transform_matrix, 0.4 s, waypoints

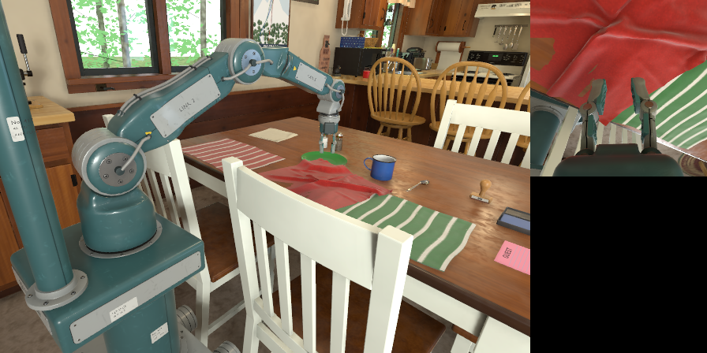R -103 -673 905, -1 -9 -100, -84 -55 6, 25. Base. Camera -585 248 1232, 58 -71 -39, -77 -64 3
matrix: 0.548 -0.836 -0.010 -0.103 -0.834 -0.545 -0.089 -0.673 0.069 0.057 -0.996 0.905; gripper: 0.025
base: 0.000 0.000 0.000

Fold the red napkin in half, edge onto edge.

matrix: 0.969 -0.249 0.010 -0.019 -0.248 -0.968 -0.036 -0.636 0.018 0.032 -0.999 0.902
